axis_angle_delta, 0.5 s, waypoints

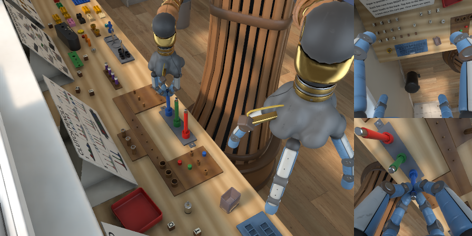R 432 -140 140, 0 0 -100, -39 -92 0, 12, tips 0 -15 179, 16 0 179, 1 17 180, -15 1 179. L 848 359 480, 0 0 -100, 0 -100 0, 195, tips 0 110 179, 110 0 179, 0 -110 179, -110 0 179. Camera 1302 361 1020, -61 -33 -72, -45 89 -2

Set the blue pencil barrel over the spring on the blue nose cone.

right position: -0.1 0.0 -0.2; rotation: 0.00 0.01 1.00 22.2; gripper: 2.1; thumb: 0.0 -0.5 -0.1; index: 0.5 0.1 -0.1; middle: -0.1 0.5 -0.1; ring: -0.5 0.0 -0.1
left position: 0.0 0.0 0.0; rotation: 0.56 -0.83 -0.03 0.1
